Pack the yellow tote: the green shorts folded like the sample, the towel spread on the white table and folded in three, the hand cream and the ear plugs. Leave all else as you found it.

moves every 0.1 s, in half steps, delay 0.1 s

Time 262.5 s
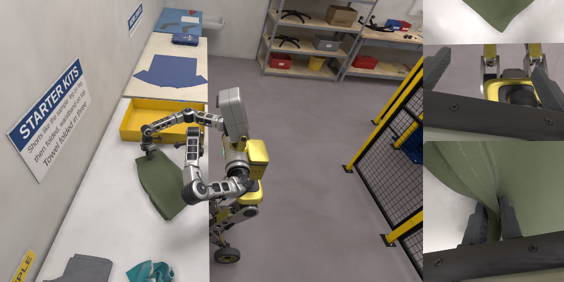C543 R428798514505598479570482431017e488735560 L504732451509600498524500597107e504691381

R511512490499500497492
R509514496501500498494
hold
R505512499
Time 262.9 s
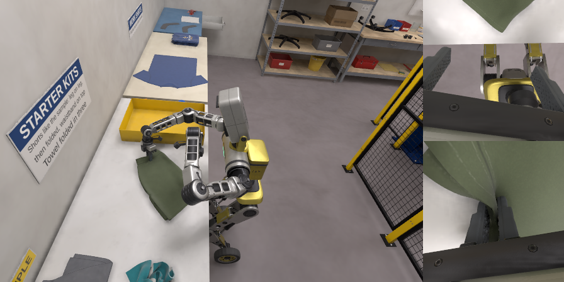C543 R429798512506597479570480431012e488735560 L504732451509600498524500597107e504691381

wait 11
R504510500 L497498501
R504500500e502494501 L497488501e499488502
R503486499e502478501 L500474500e500472500
R502468501500500500500e500464500 L502460501e500460500
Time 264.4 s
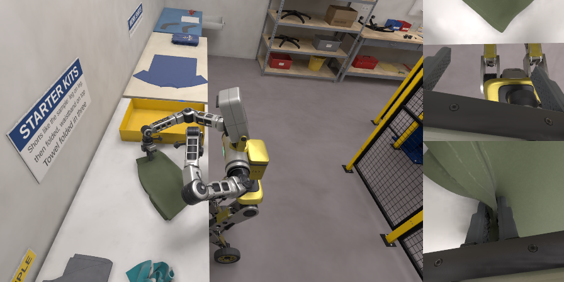C543 R430798512507597479570480432012e488733560 L503730451510600498524500597107e504688381

R500452500e501454503 L500452500e501454503
R500448500e501452503 L500448500e501454503
R500454500e500456500 L500454500e500456500
R500454500e500456500 L500456500e500456500
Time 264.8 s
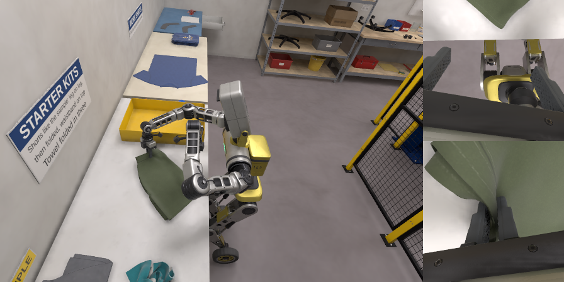C543 R430788512507597479570480432012e488723560 L503720451509600498524500597107e504678382

R500456500e500456500 L500458500e500456500
R500454500e500456500 L500456500e500456500
R500456500e500456500 L500458500e500458500
R499456502e500456500 L500458500e500458500
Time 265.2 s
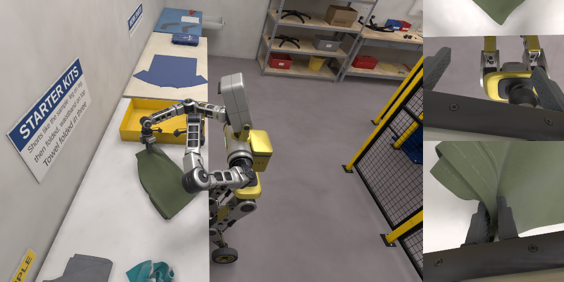C543 R430778512507597479570480432012e488714560 L503710451509600498524500597107e504669382

R499458502e500458500 L500460500e500458500
R500458500e500458500 L500460500e500458500
R500460500e500458500 L500460500e500460500
R500464500e500462500 L500464500e498462499
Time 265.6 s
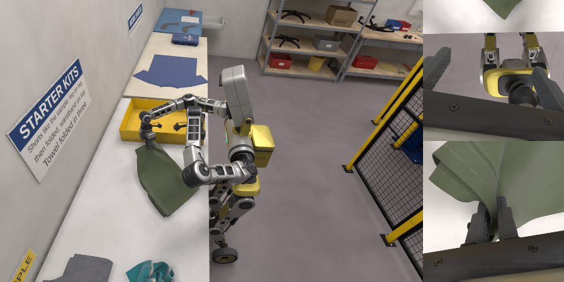C543 R430769512507597479570480432012e488705560 L503702451509600498524500597107e504660382

R500474500e499468497 L500476500e498468499
L500490500
hold
hold
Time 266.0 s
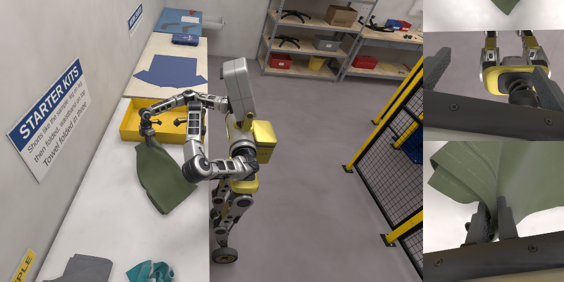C543 R430765512507597479570480432012e488701560 L503698451509600498524500597107e504656381

hold
hold
hold
L500500500
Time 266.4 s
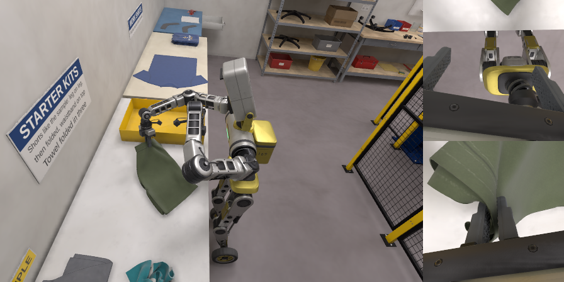C543 R430765512507597479570480432012e488701560 L503697451509600498524500597107e504656381

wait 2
R505484496
R509468489503500499500
R513458487505500499500
R513454487505500499500
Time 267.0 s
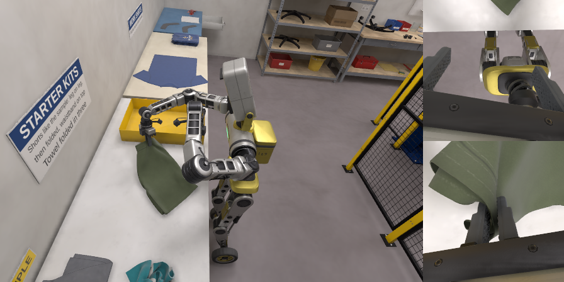C543 R432760510507598481570481431012e488698560 L503697451509600498524500597107e504656381

R515452488505498499500
R516448486505498499500
R517444484505500499500
R518442483505500499500
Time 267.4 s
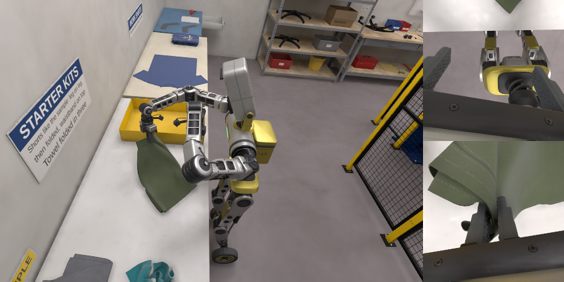C543 R435749507508599485570484431012e488692561 L503697451509600498524500597107e504656381

R519440484507500500500
R519436484507500500500
R519434484505500499500
R519434484505500499500
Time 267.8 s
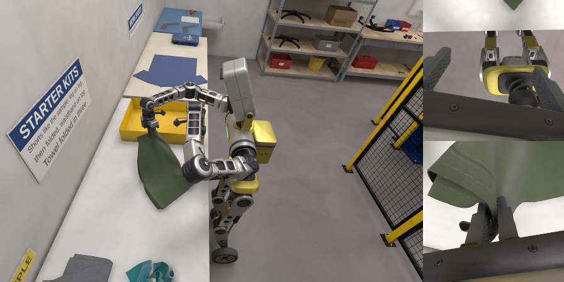C543 R439736504508599489570487430012e487686559 L503697451509600498524500597107e504656381

R520434486506500501500
R522432488506500501500
R521432489
R519434488503502502500
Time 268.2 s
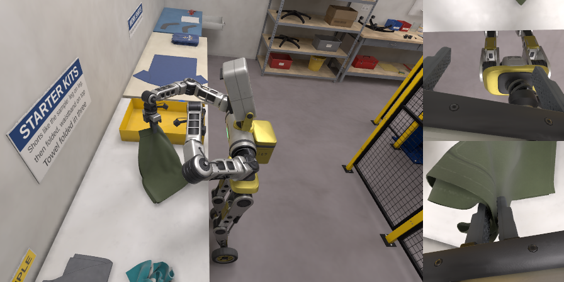C543 R444722501507600493570490429012e488679558 L503697451509600498524500597107e504656381

R519436488505504503500
R520436491505506503500
R519438493503506502500
R517440492503508502500e506460490
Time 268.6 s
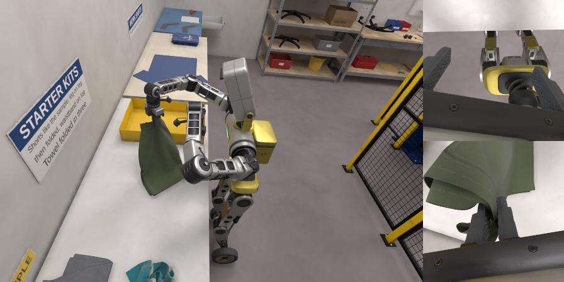C543 R448708499504600496568494427012e488672557 L503697451509600498524500597107e504656381

R515442491503508502500e511454490
R514446492503508502500e513450489
R513450494503508502500e517454492
R513452494502508504500e518454490
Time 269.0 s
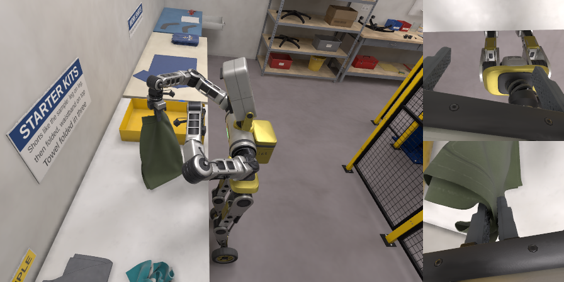C543 R451697498502600498563497422012e491662554 L503697451509600498524500597107e504656381

R512458496502508504500e516464493
R509462496e510474492
R505478496502504501500
R501492498
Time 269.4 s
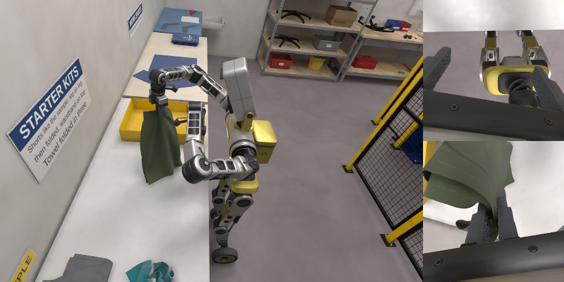C543 R453689497500600500560500420012e493656553 L503697451509600498524500597107e504656381

hold
hold
hold
hold
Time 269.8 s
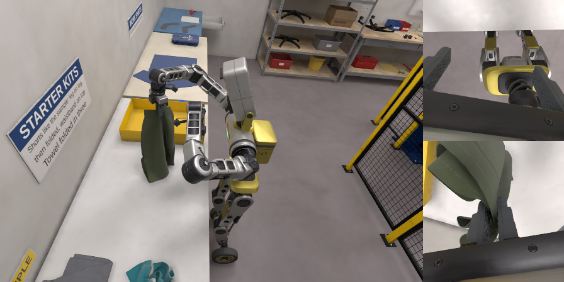C543 R453689497500600500559500419011e493656553 L503697451509600498524500597107e504656381

hold
hold
hold
hold
